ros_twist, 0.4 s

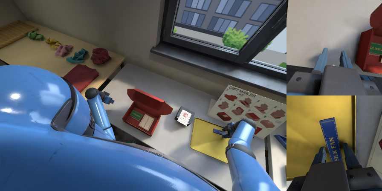R 550 -461 782, 0 0 -100, 100 9 0, 47. L 361 440 924, 37 -2 -93, -6 -100 0, 34. Base. Camera 92 30 1661, 48 23 -85, 43 -90 0

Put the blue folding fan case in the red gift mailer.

right_twist: {linear: {x: 0.000, y: 0.000, z: -0.001}, angular: {x: 0.00, y: 0.00, z: 0.00}}
right_gripper: {position: 0.038}
left_twist: {linear: {x: 0.000, y: 0.000, z: 0.000}, angular: {x: 0.00, y: 0.00, z: 0.00}}
left_gripper: {position: 0.034}
cmd_vel: {linear: {x: 0.000, y: 0.000}, angular: {z: 0.000}}
